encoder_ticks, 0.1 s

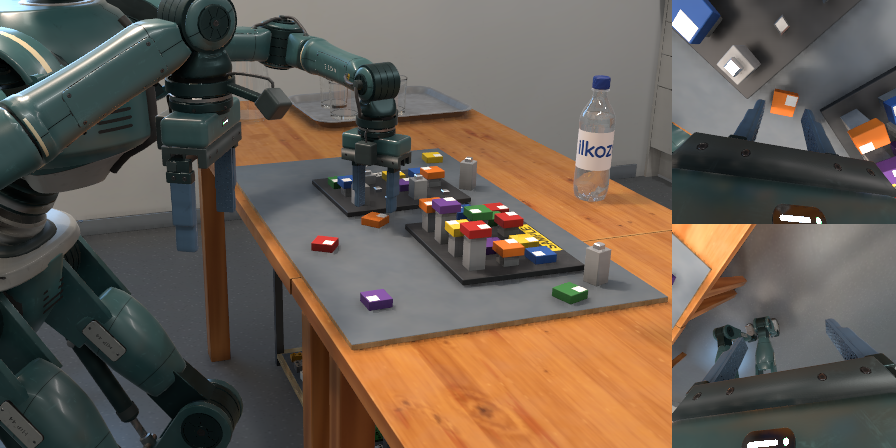R joints 82 71 -55 119 -78 115 -130, 355 -324 974, 0 0 -100, 0 -100 0, 110. L joints 77 62 -84 108 -98 86 115, 431 290 790, 0 0 -100, 94 -35 0, 52. Torso joints 280. Base. Camera 678 -1183 1308, -20 92 -35, 98 21 0
2983,2859,1421,3404,1159,3357,565,110,2922,2752,1089,3278,937,3029,3362,52,280,0,0,2048

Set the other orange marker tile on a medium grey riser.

2983,2860,1421,3404,1159,3357,566,110,2905,2748,1083,3269,923,3011,3357,52,280,0,0,2048
